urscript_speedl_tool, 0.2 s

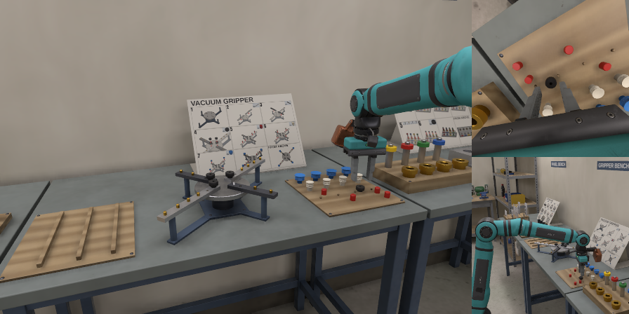R 376 364 914, 0 100 0, -100 0 -7, 36. Camera 412, -1 30 95, 100 2 0

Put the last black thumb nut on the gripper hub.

speedl(in_tool([0.000, 0.008, 0.002, 0.00, 0.00, 0.00]), a=5)
rq_move(171)
